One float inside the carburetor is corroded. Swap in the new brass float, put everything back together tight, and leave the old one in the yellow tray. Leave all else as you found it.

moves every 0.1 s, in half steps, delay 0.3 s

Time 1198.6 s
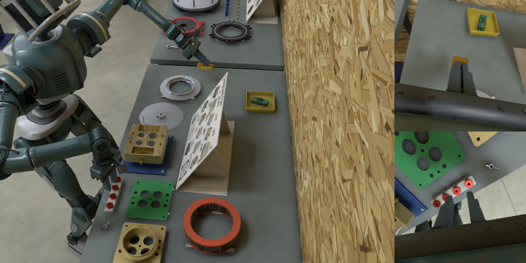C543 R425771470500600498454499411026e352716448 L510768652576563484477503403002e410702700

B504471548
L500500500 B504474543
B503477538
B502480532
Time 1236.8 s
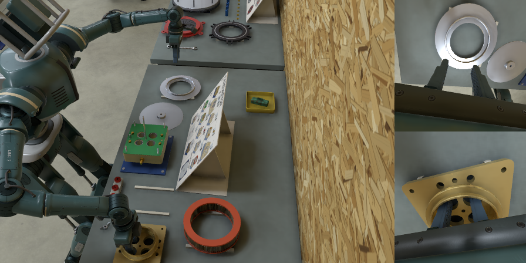C543 R445798427507600500514499599032e369720419 L474768652501599486490486401044e399726675

R500500500500498500468
hold
hold
hold
R500500500
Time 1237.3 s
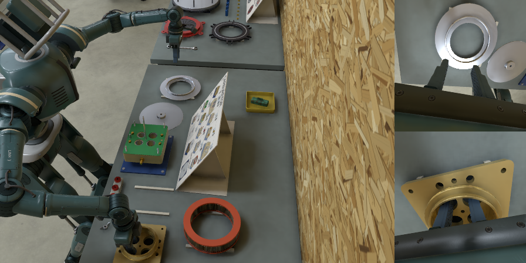C543 R445798427507600500514499599023e369720419 L474768652501599486490486401044e399726675

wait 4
R500496500
R500492500
R500488500
R502480500
R504476500
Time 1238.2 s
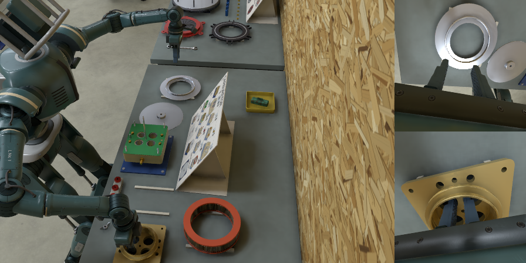C543 R445798427506600500514499599014e369720419 L474768652501599486490486401044e399726675

R502478500
R500476500
R500480500
R500488502500500496500
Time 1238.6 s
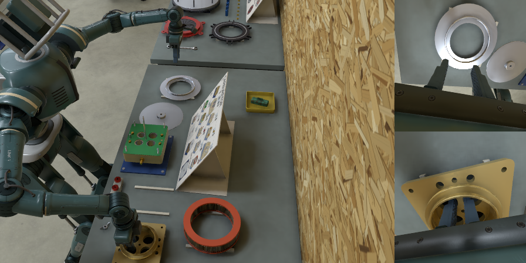C543 R445796427506600501514499599014e369719418 L474768652501599486490486401044e399726675

hold
R500494500
hold
hold
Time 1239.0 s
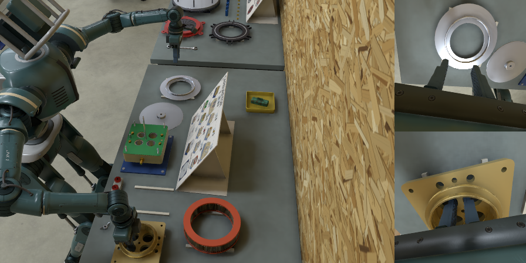C543 R445794427507600500514499599014e368719418 L474768652501599486490486401044e399726675

R500486504
R499476510
R498462518
R499450526
R498436532
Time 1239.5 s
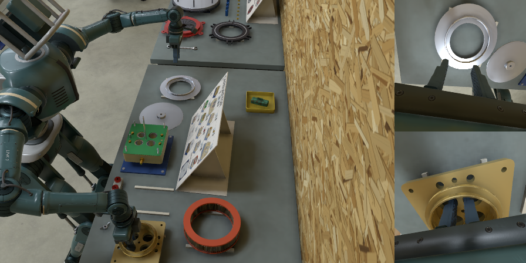C543 R445792427507600500514499599014e368719418 L474768652501599486490486401044e399726675

R496430535
R498428536
R498430538
R497434543
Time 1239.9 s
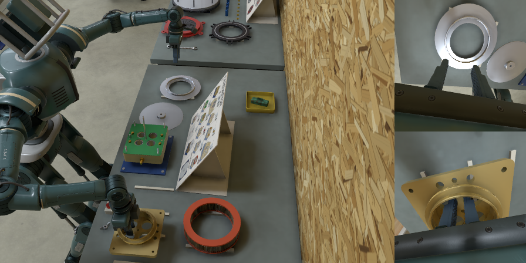C543 R445782433507600500514499599014e367717418 L474768652501599486490486401044e399726675

R495438547
R495448559e517484504
R496456569
R497460577
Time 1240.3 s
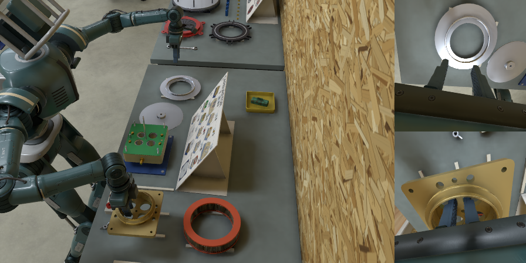C543 R444768442507600500514499599014e367714418 L474768652501599486490486401044e399726675

R497464581
R495466581e540484513
R495466581502500498500 Le502506500
R496468583e545482521
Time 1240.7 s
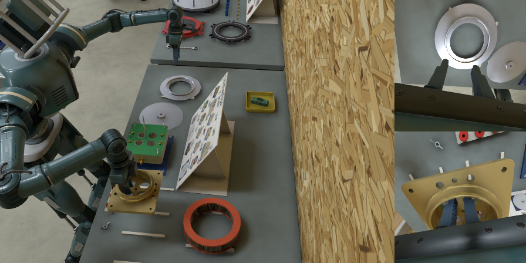C543 R443759457507600500514499599014e373711419 L474768652501599486490486401044e399725675

R494468583
R495462581500500498500
R493468579
R495468581
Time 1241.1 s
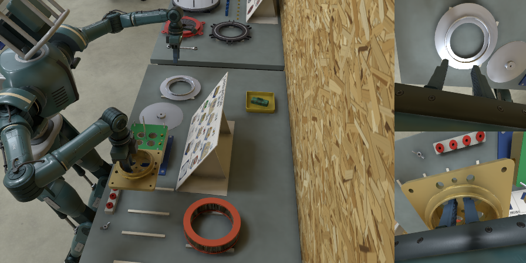C543 R442753476507600501514498599014e382709423 L474768652501599486490486401044e399726675

R495468581e553472542
R495470579
R497474575
R498480569
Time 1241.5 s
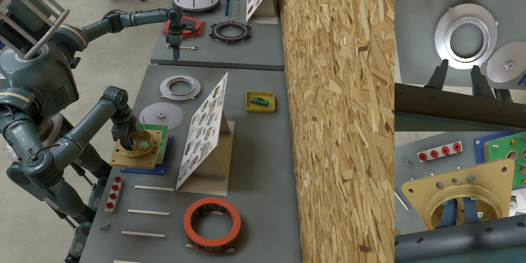C543 R441747494507600500514499599014e394704430 L474768652501599486490486401044e399726675

R499486563
R499492557
R500496554
R502496554
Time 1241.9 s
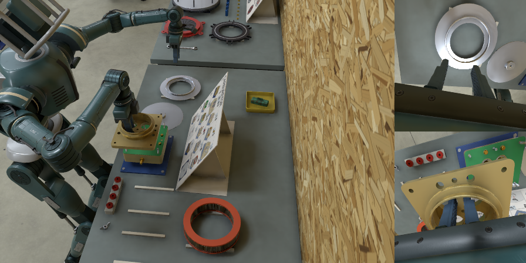C543 R440742510507600500514499599014e405700441 L474768652501599486490486401044e399726675

R502498554e527488543
R502496554
R502496552
R502498548
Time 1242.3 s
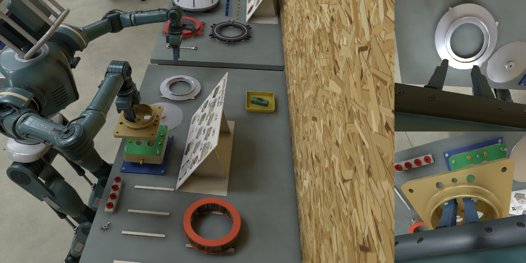C543 R440743522507600501514498599014e412698450 L474768652501599486490486401044e399726675

R501498542
R501498528
R502498516
R501498506
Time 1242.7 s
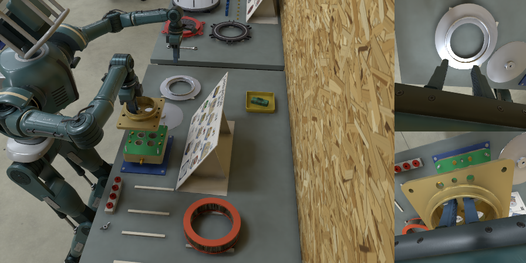C543 R441743533507600501514498599014e418696460 L474768652501599486490486401044e399726675

R500498502
hold
hold
hold
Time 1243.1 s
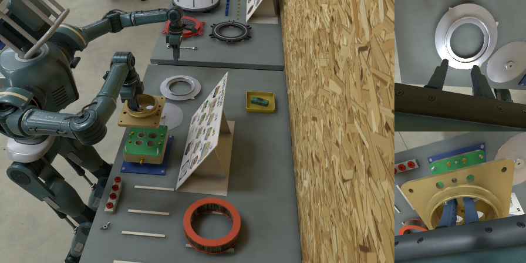C543 R441744536507600501514498599014e420696464 L474768652501599486490486401044e399726675

hold
R500496500
R500500500
R498504500
R498504500
R500504500
R500504500
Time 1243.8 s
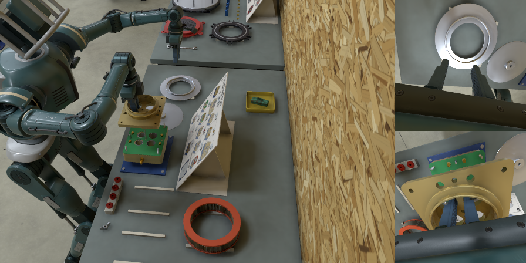C543 R441745536507600501514498599014e420697464 L474768652501599486490486401044e399726675

R500504500
R500500500
R500498500
hold
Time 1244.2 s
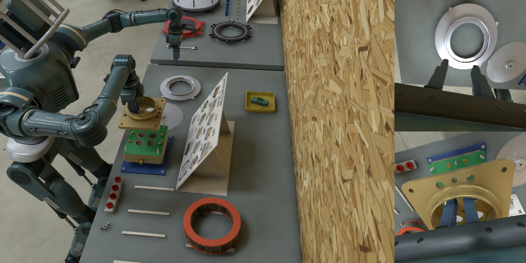C543 R441747536507600501514498599014e420698464 L474768652501599486490486401044e399726675

hold
hold
hold
hold
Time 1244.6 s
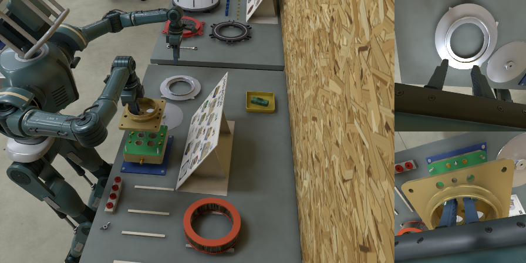C543 R441748536507600501514498599014e420698463 L474768652501599486490486401044e399726675

hold
R498496498
hold
R500498500
R500498500
R500498500
R500498500
R498500500
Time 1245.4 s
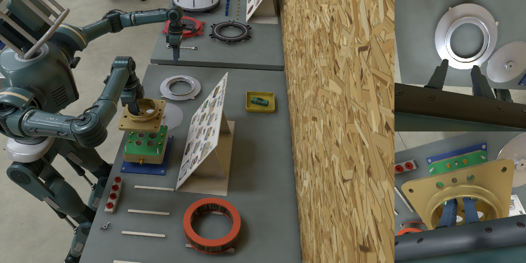C543 R441749536507600501514498599014e420699463 L474768652501599486490486401044e399726675

R498500500
hold
R500498500
hold
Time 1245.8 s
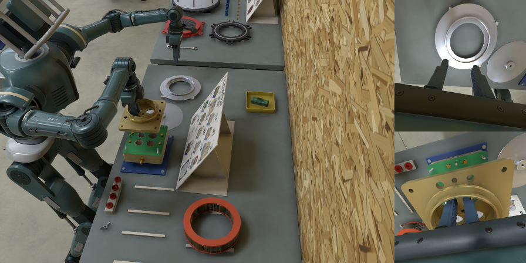C543 R441750536507600501514498599014e420699463 L474768652501599486490486401044e399726675

hold
R500496500
hold
hold
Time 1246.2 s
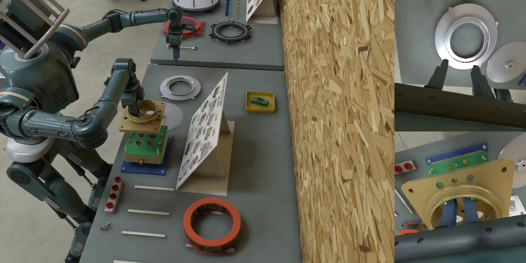C543 R441750536507600501514498599014e420700463 L474768652501599486490486401044e399726675

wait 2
R500496500
R500500500
R500502500
R500504500
R498504500
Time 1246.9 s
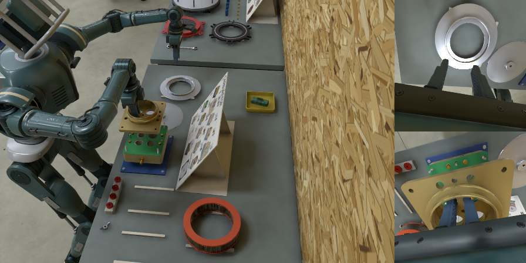C543 R441751536507600501514498599014e420700463 L474768652501599486490486401044e399726675

R498506500
R500506500
R500506500
R500508500
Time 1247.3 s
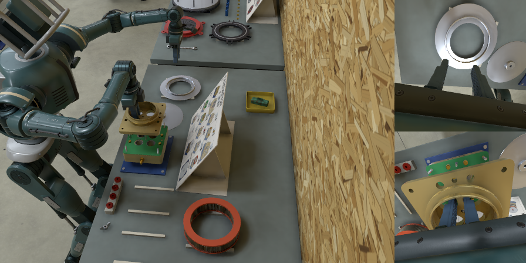C543 R441753536507600501514498599014e420701463 L474768652501599486490486401044e399726675

R500510500
R500510500
R500512500
R500514500
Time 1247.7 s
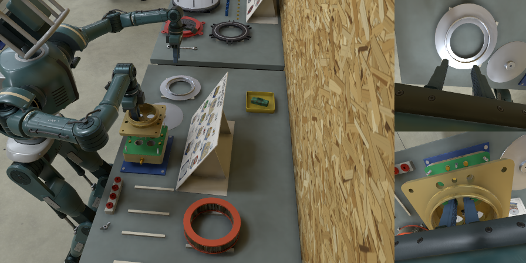C543 R441755536507600501514498599014e420702463 L474768652501599486490486401044e399726675

R500514500
R498514500
R498514500
R500514500
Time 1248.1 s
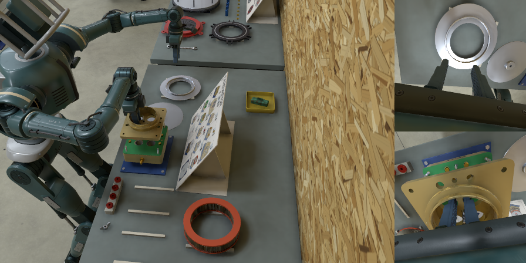C543 R441759536507600501514498599014e421704463 L474768652501599486490486401044e399726675

R500514500
R500514502
R498514500e500502502
R500512500
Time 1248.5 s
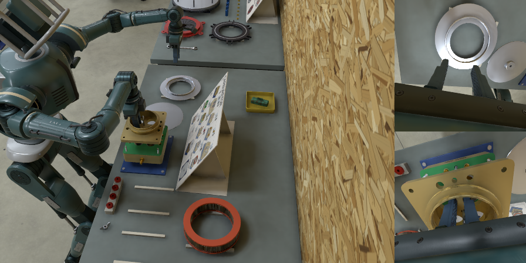C543 R441764536507600501514498599014e421707463 L474768652501599486490486401044e399726675

R500510500
R500508500
R500506500
R500502500
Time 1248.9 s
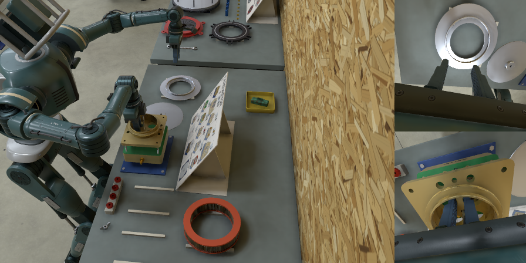C543 R441768536507600501514498599014e421708463 L474768652501599486490486401044e399726675

hold
hold
hold
hold
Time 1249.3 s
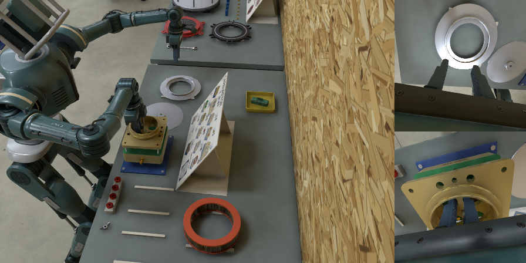C543 R441771536507600501514498599014e421710463 L474768652501599486490486401044e399726675

hold
R500496502
R498498502
hold
R500498500
R500498500
R500500500500502498500
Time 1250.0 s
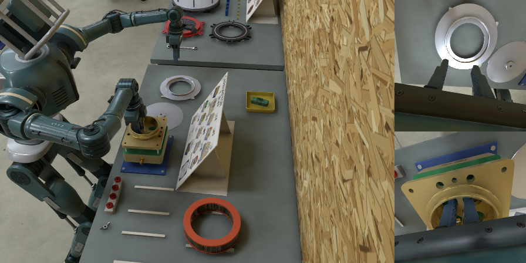C543 R441771536507600501514498599014e421710463 L474768652501599486490486401044e399726675

hold
R500498500
R500498500
R500500500
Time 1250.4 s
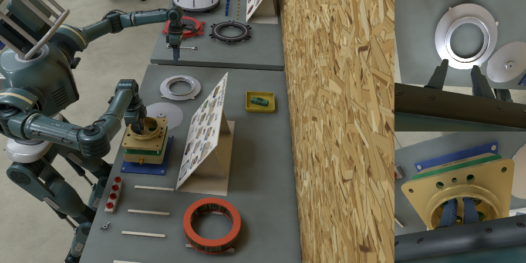C543 R441772536507600501515498599014e421710463 L474768652501599486490486401044e399726675

R500498502
R500498502
hold
hold
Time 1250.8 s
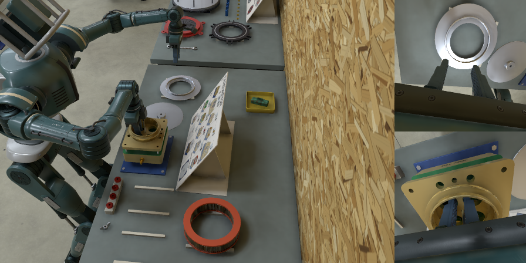C543 R441773536507600501515498599014e421711463 L474768652501599486490486401044e399726675

hold
R500496498
hold
R500498500
R500502500
R500504500
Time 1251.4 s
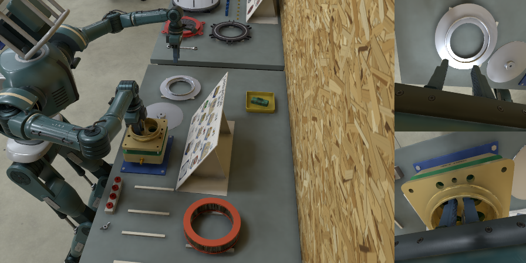C543 R441774536507600501515498599014e421711463 L474768652501599486490486401044e399726675

R500504498
R500502500
R500502500
R500502500
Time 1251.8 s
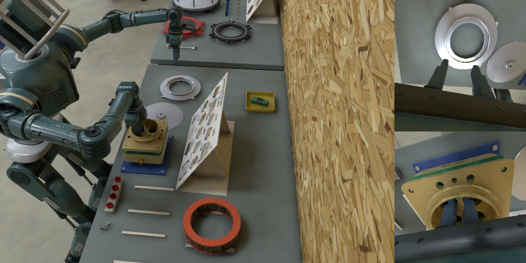C543 R441775536507600501515498599014e421712463 L474768652501599486490486401044e399726675

R500502500
R500500500
R500498500
R500498502
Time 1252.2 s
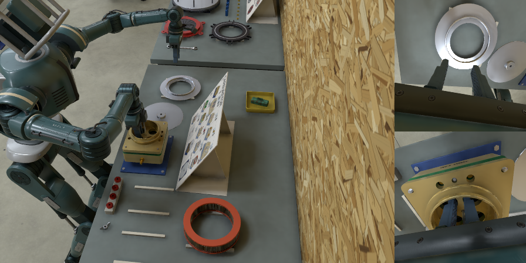C543 R441777536507600501515498599014e421713463 L474768652501599486490486401044e399726675

R500500502
R500500500
hold
R500496500
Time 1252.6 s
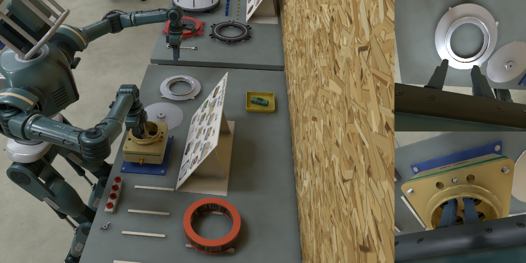C543 R441778536507600501515498599014e421714463 L474768652501599486490486401044e399726675

R500496500
hold
hold
R500500500500500500518
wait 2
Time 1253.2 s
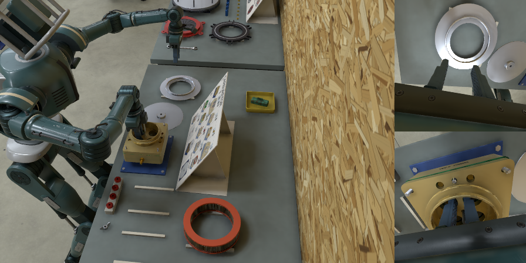C543 R441779536507600501515498599014e422714463 L474768652501599486490486401044e399726675

hold
hold
hold
hold
